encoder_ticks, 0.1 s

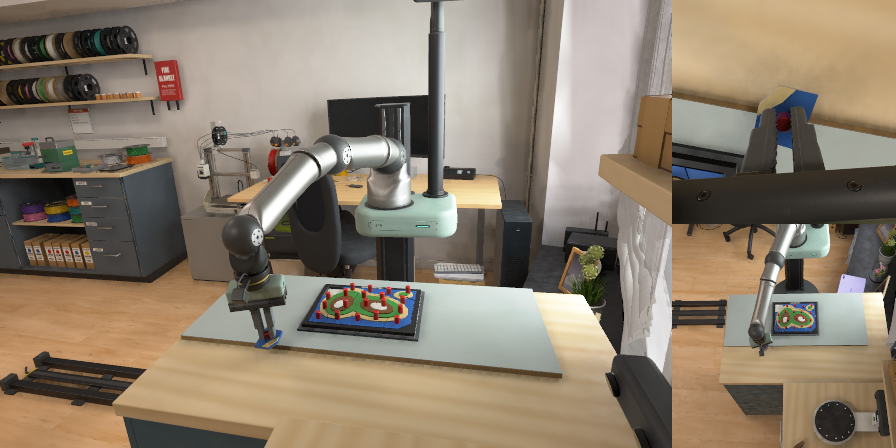R joints 15 74 -1 37 3 76 -30, 718 -178 58, -10 6 -99, 23 -97 -8, 10. Torso joints 594. Base. Camera 1441 170 544, -92 -24 -31, -23 97 -6
2219,2891,2039,2464,2078,2911,1708,10,594,0,0,2048

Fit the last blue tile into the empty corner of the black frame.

2221,2827,2041,2542,2079,2891,1706,0,594,0,0,2048
